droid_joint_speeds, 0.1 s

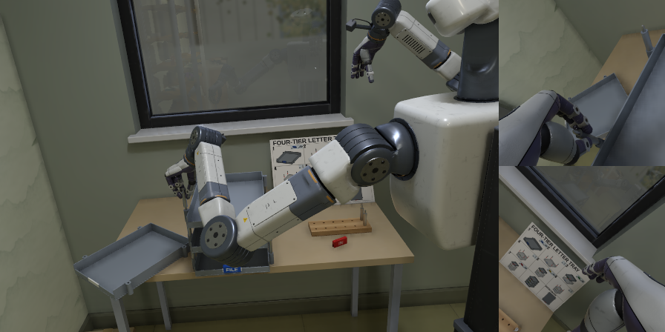R joints 95 12 -50 81 51 -112 50, 608 -47 553, 0 0 -100, 100 0 0, 96, tips 15 -12 123, 21 106 124, 4 106 125, -13 107 122, -28 104 102. L joints 15 54 11 101 25 -92 42, 509 586 274, 3 5 -100, -66 -75 -6, 4, tips 14 -37 124, 23 -53 125, 7 -58 125, -10 -43 56, -22 -42 51. Torso joints 755. Base. Camera -579 564 761, 92 -16 -36, -20 -98 -8

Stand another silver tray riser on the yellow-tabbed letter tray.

[0.00, 0.00, 0.00, 0.00, 0.00, 0.00, 0.00, 0.00, 0.000, 0.000, 0.000, 0.000, 0.000, 0.000, 0.000, 0.000, 0.000, 0.000, 0.000, 0.000, 0.000, 0.000, 0.000, -0.04, -0.02, 0.00, 0.00, -0.02, 0.04, 0.01, 1.00, 0.000, 0.000, 0.000, 0.000, 0.000, 0.000, 0.000, 0.000, 0.000, 0.000, 0.000, 0.000, 0.000, 0.000, 0.000, 0.000, 0.000, 0.000, 0.00]
